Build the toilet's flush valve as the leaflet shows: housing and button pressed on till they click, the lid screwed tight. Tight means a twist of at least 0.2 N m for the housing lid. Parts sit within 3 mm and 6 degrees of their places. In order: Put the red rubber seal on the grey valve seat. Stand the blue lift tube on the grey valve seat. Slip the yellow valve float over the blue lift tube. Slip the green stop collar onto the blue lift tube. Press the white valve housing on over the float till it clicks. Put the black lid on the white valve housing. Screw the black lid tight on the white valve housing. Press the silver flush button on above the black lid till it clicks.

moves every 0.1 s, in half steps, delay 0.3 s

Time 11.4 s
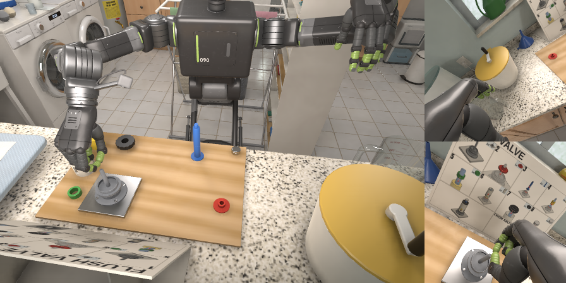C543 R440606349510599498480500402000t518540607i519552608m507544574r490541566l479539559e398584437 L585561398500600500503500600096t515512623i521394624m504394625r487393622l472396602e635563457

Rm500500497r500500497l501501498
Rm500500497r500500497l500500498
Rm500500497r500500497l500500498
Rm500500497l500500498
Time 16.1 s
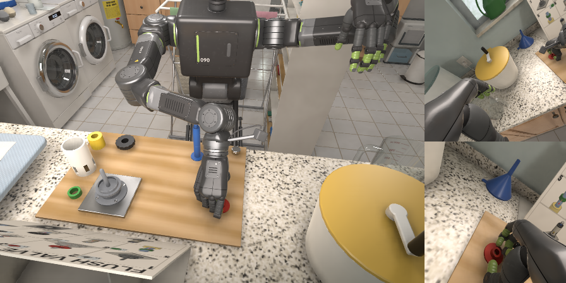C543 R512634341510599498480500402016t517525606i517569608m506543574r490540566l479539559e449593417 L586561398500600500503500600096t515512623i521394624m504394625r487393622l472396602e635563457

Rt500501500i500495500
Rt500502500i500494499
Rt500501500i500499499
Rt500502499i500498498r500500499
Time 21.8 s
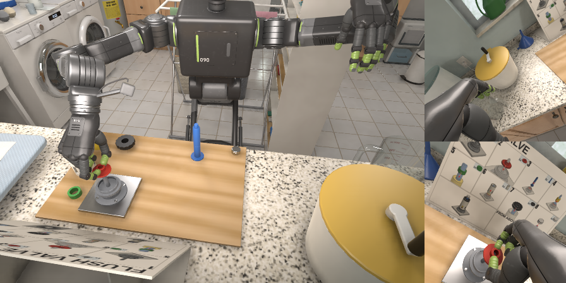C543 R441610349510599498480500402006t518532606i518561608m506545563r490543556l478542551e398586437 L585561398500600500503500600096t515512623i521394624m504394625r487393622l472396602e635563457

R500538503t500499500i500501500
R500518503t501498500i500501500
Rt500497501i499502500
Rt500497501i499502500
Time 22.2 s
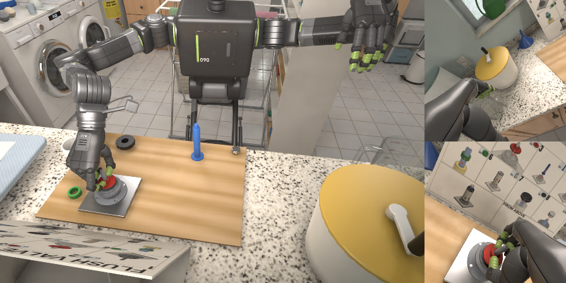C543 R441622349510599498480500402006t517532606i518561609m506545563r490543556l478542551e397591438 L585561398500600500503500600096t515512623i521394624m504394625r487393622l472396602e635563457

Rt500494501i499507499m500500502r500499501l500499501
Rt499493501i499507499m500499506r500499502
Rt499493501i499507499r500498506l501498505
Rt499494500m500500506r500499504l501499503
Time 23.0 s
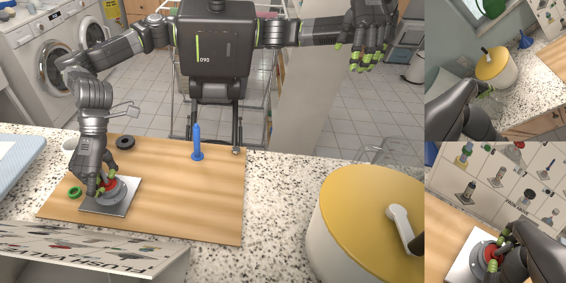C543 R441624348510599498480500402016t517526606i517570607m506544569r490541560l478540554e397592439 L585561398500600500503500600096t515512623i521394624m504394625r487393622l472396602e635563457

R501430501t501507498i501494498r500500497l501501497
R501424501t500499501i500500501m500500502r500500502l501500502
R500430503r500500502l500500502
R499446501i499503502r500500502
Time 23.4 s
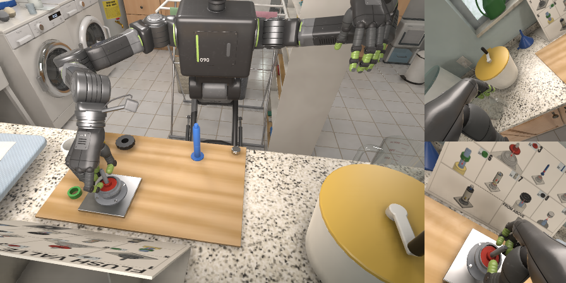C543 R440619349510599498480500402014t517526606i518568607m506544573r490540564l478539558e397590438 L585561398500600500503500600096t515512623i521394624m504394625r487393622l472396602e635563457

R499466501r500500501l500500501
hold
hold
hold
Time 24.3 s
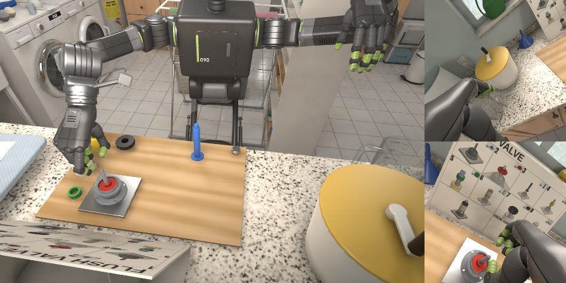C543 R441605349510599498480500402015t517525607i517568608m506544575r490540566l479539559e399583436 L585561398500600500503500600096t515512623i521394624m504394625r487393622l472396602e635563457

Rt500476505i505518503m501557529
Rt499485499i505505500m502540509
Rt498494499i502503499m501519500
Rt498496499m500507499
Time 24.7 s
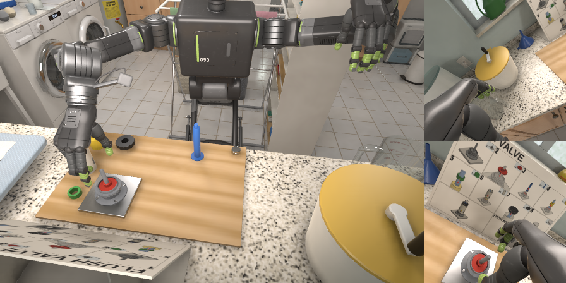C543 R441605349510599498480500402061t518504624i518597625m504565616r490540566l479539559e399583436 L585561398500600500503500600096t515512623i521394624m504394625r487393622l472396602e635563457

Ri501502500m500503500
Rt499502500i500499500m500499500
R507492507t500510501i500490501m500492500
R518484513t500512501i500485501m500487500
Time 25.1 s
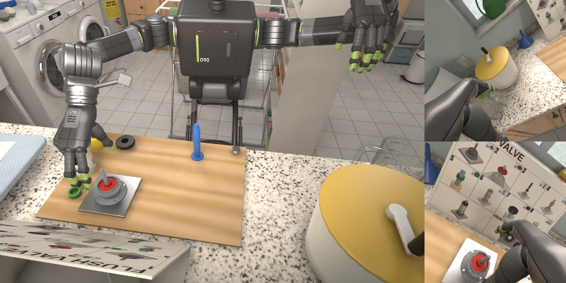C543 R441605349510599498480500402096t516488623i523605624m506606625r490540566l479539559e399583436 L585561398500600500503500600096t515512623i521394624m504394625r487393622l472396602e635563457

R539476527500500503500t500514500i500487500m500487500
R559472540t500513500i500488500m500488500
R577474551501500504500t500513500i500488500m500488500
R586476557501500504500t500508500i500488500m500488500
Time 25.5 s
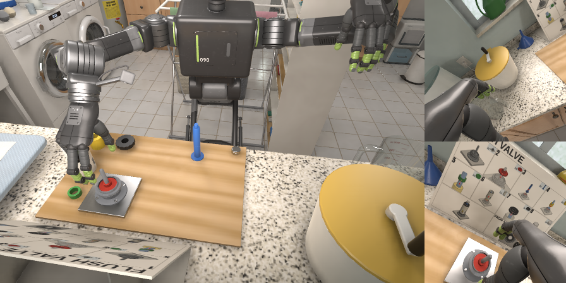C543 R442604350510599498480500402085t515497624i523596625m506599625r490540566l479539559e399583436 L585561398500600500503500600096t515512623i521394624m504394625r487393622l472396602e635563457

R591478560503500506500t500506500i500495500m500489500
R591480560t500504500i500496500m500495500
R594480560501500504500t500504500m500497500
R591484560501500504500t500499500i501500500m501500500
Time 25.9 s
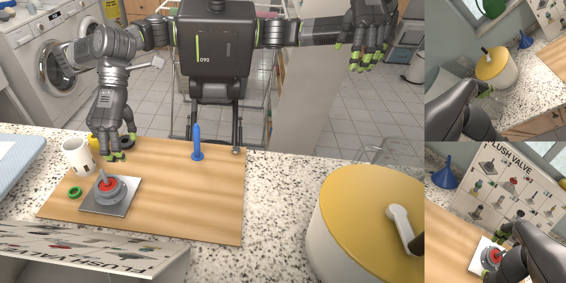C543 R457599359507600498480500402053t515512624i523579625m506581625r490540566l479539559e402580434 L586561398500600500503500600096t515512623i521394624m504394625r487393622l472396602e635563457

R591486560503500506500t500503500i500498500m500497500r500500499e552470471
R593488561503500506500t500502500i500499500m500499500r499500500e550446478
R588492560t500504500i500498500m500499500e552428485
R580494554501500504500t500501500i500501500m500501500r500500501e548430490
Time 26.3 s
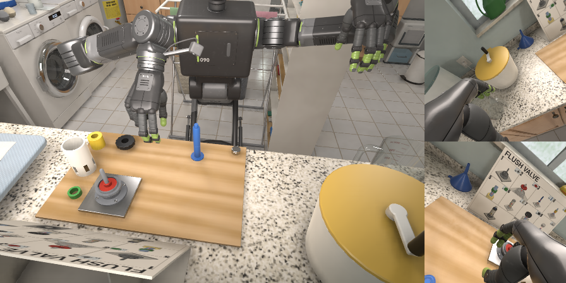C543 R475596371504600499479499402047t515515624i524577625m507577625r490540566l479539559e410576429 L586561398500600500503500600096t515512623i521394624m504394625r487393622l472396602e635563457

R562502543i500501500e546454490
R541506530e531476493
R521508516e516490496
hold
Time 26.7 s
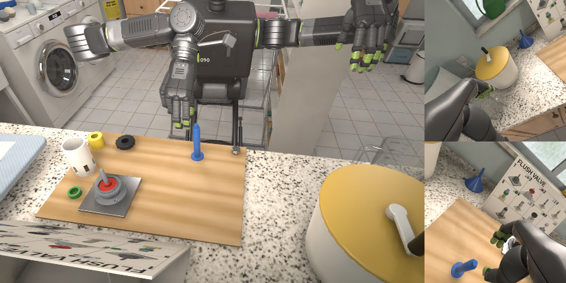C543 R491595381501600500479500402043t515518624i524576625m506576625r490540566l479539560e419565425 L586561398500600500503500600096t515512623i521394624m504394625r487393622l472396602e635563457

hold
R497498503
hold
hold
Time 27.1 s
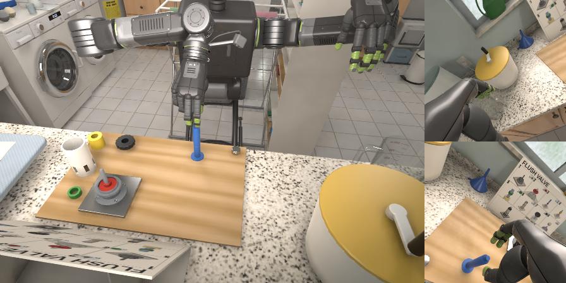C543 R496596384500600500479500402044t515518624i524577625m506577625r490540566l479539560e424562424 L586561398500600500503500600096t515512623i521394624m504394625r487393622l472396602e635563457

hold
hold
R496498501
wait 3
R498512504t500503500i500497500m500497500
R498526504t500505500i500495500m500495500
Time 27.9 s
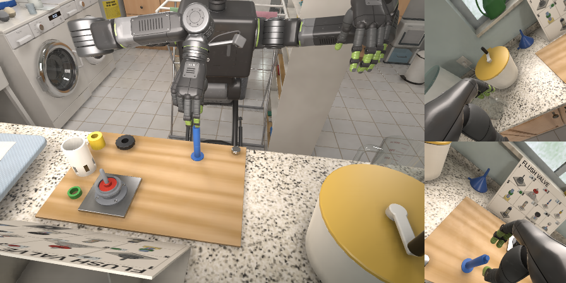C543 R495596384501600500479500402044t515518624i524577625m506577625r490540566l479539560e423562424 L586561398500600500503500600096t515512623i521394624m504394625r487393622l472396602e635563457

R498544504
R497552503t499504500i500495500m500495500
R497552503t500501500i500499500m500499500
R497548503t500507499i500496499m500497499r500500498l500500499
R499534501t500503500i500496500m500496500r500500499l501500500
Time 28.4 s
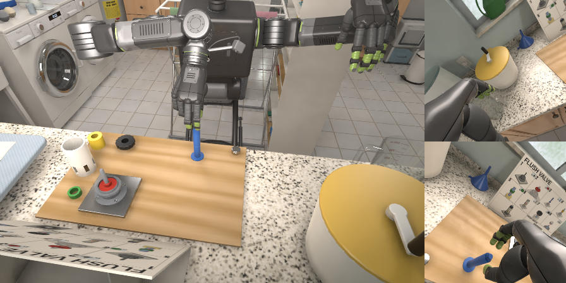C543 R495601384500600500479500402036t516521624i524572625m506572625r490540566l479539560e423564424 L586561398500600500503500600096t515512623i521394624m504394625r487393622l472396602e635563457

R500526503t500503500l501500500
R499512501t500502501i500497501m500496501r500500501l500500501
Rt500503500i500496500m500496500
Rt500504500i500495500m500495500
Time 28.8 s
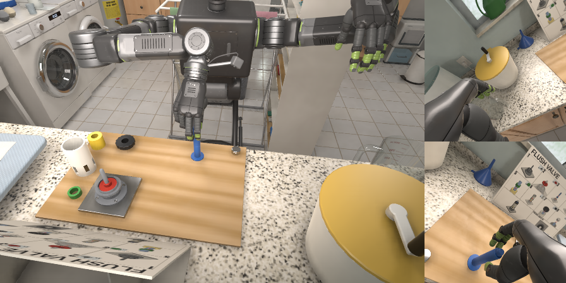C543 R495610384500600500479500402027t515526624i524568625m506569625r490540565l479539559e422569423 L586561398500600500503500600096t515512623i521394624m504394625r487393622l472396602e635563457

Rt500505500i500494500m500495500
Ri500495500m500495500
Rt500501500i500494500m500499500
Rt499499500i500494500
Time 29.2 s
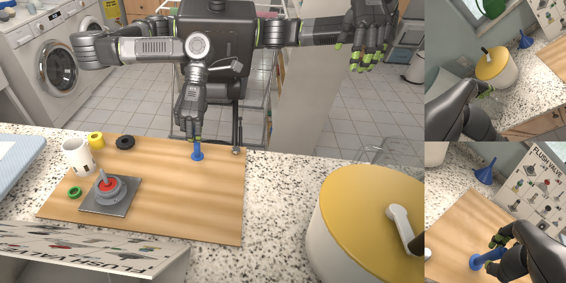C543 R495612384500600500479500402020t515529624i524563625m506563625r490540566l479539560e422570423 L586561398500600500503500600096t515512623i521394624m504394625r487393622l472396602e635563457

Ri500494500
Rt500508498i499498499m500496499r500500499l500500499
R497490503t502517495i498496497m500493497r500500497l500500497
R496476501t502519494i498496497m500492497l501500497
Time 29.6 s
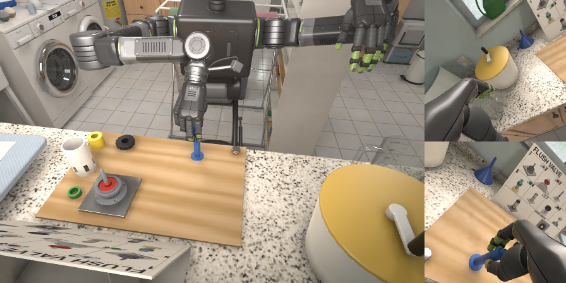C543 R495612384501600500479500402015t515530625i524557626m506561626r490540566l479539560e422570423 L586561398500600500503500600096t515512623i521394624m504394625r487393622l472396602e635563457

R482458492t502517495i499494497r500500497
R460448477m499491496r500500497l501501497
R436442461500500500500i499493498r500500497
R418440450m499490496r500500497
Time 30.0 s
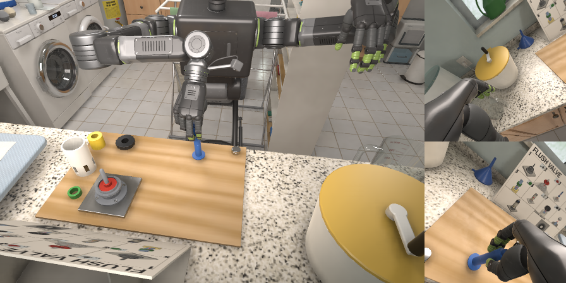C543 R495610384500600500479500402011t515532624i523557625m507561626r490540564l479539558e422569423 L586561398500600500503500600096t515512623i521394624m504394625r487393622l472396602e635563457

R409440443t501516495r500500497l500500498
R405442441i498493497l500500498
R403444440t502518494i498492497m500489495r500501497l500500498
R402446441t502520493i498491497m500488495l500501498
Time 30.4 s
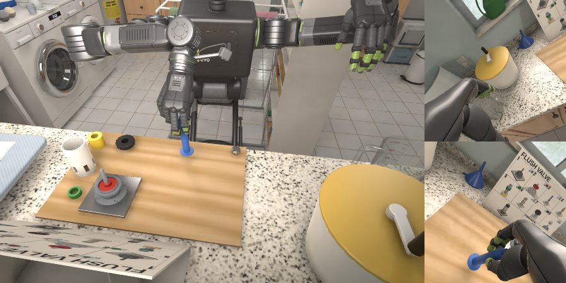C543 R485600377500600500479500402011t516533624i524556625m506561626r490540560l479540555e416565427 L586561398500600500503500600096t515512623i521394624m504394625r487393622l472396602e635563457

R400452440t502521493
R399452438499500501500m499488494r499501499
R403460440i498491496l500501499
R406468443
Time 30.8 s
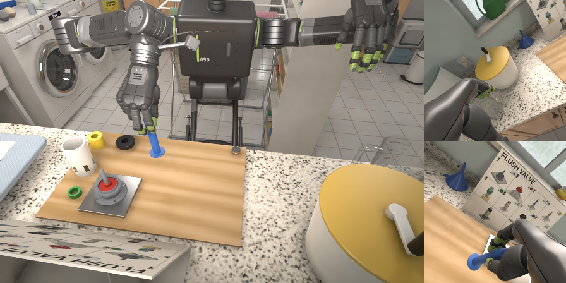C543 R467590366500600501480501402010t516533624i523556625m507561626r491541557l479540552e408563432 L586561398500600500503500600096t515512623i521394624m504394625r487393622l472396602e635563457

R421484453r500502499
R445500467
R471510483
R487508495
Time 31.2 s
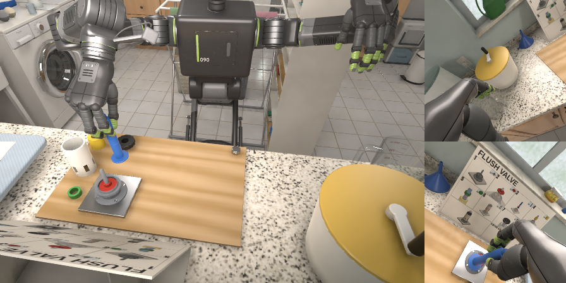C543 R449582354500600501480501402010t516533624i523556625m506561625r490542556l478542551e405562434 L586561398500600500503500600096t515512623i521394624m504394625r487393622l472396602e635563457

hold
R500498503
hold
hold
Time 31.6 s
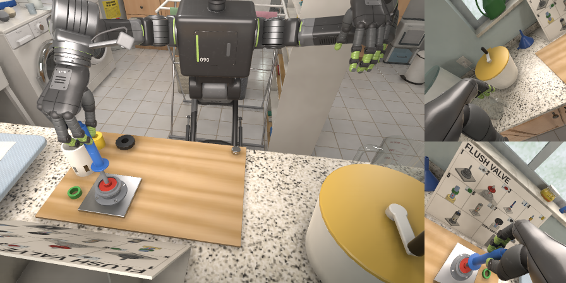C543 R441583349500600500480500402010t516533624i523556625m506561625r490543556l478542551e405563435 L585561398500600500503500600096t515512623i521394624m504394625r487393622l472396602e635563457

R503504500501500504500
R506508500501500510500
R508514500501500510500
R504516502
R500522503
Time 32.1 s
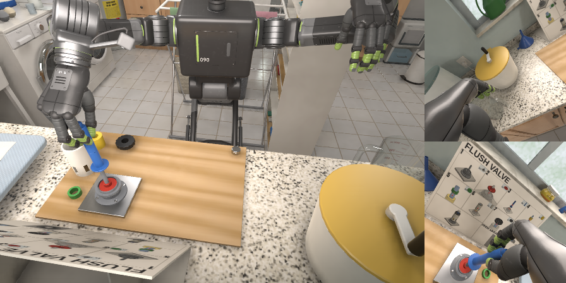C543 R441584349499600500480500402010t516533624i523556625m506561625r490543556l478542551e405563434 L585561398500600500503500600096t515512623i521394624m504394625r487393622l472396602e635563457

R497526503
R497538503
R499550501t501516495i499494498m500491496
R499550501t500505499i500498500m500497499
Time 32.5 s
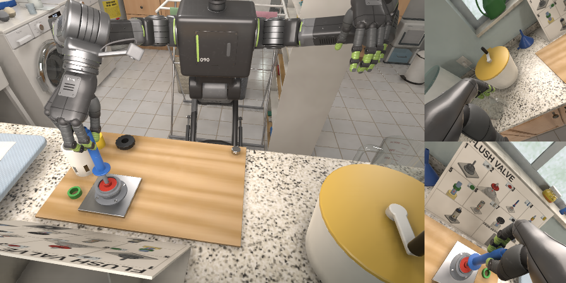C543 R442587349495600501480500402010t516533624i523556625m506561625r490543556l478542551e406564434 L586561398500600500503500600096t515512623i521394624m504394625r487393622l472396602e635563457

R500536503t500499500i500501500m500501500
R500518503t500499500i500501500m500501500
Rt500499500i499502500m500502500
Rt500498500i500502500m500502500
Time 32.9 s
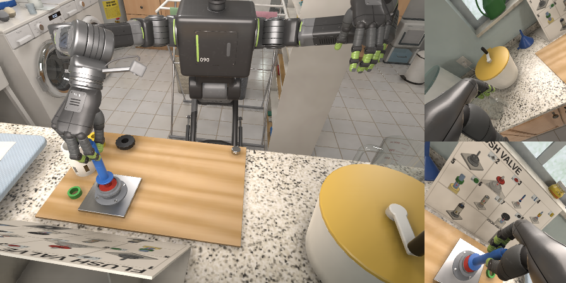C543 R442596349495600501480500402011t515532624i524556625m506561625r490543556l478542551e404568434 L585561398500600500503500600096t515512623i521394624m504394625r487393622l472396602e635563457

Rt500495500i500508500m500505500r500499501l500499501
Rt500490500i500514500m500510500r500499502
Ri500513500r500498506l501498505
Rr500499504l501499504
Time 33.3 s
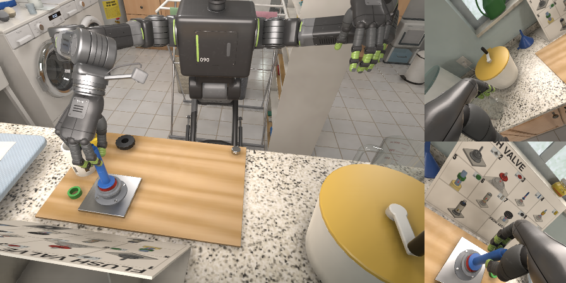C543 R442598349495600501480500402016t515530625i523558625m506564626r490543556l478542551e403569434 L585561398500600500503500600096t515512623i521394624m504394625r487393622l472396602e635563457

Rr500497504l501499506
Ri500501500r500499505l500499504
R499494501l500499504
R499478501r500501503l500500502
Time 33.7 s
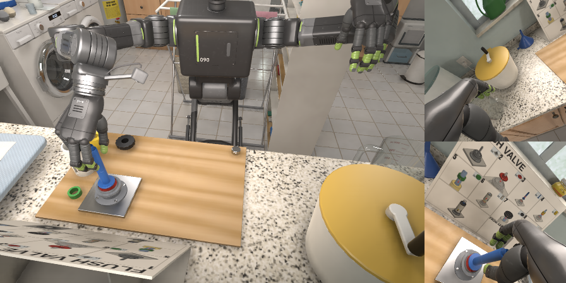C543 R442598349495600501480500402035t515522625i524571625m506573626r490541560l478540554e403569434 L585561398500600500503500600096t515512623i521394624m504394625r487393622l472396602e635563457

R499460501
R498438504r500500501
R492428512500500497500t500497500i500503500m500503500
R480428535499500493500t500491500i500509500m500508500
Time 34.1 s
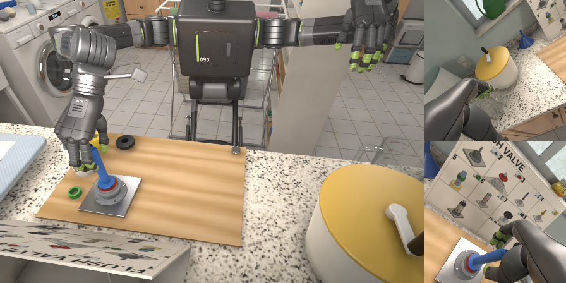C543 R442597348495600501480500402038t515520625i524573625m506574626r490540565l478539559e403569434 L585561398500600500503500600096t515512623i521394624m504394625r487393622l472396602e635563457

R464438561498500486500t500489500i500511500m500510500
R449454586496500484500
R440470600496500481500
R438488607496500481500
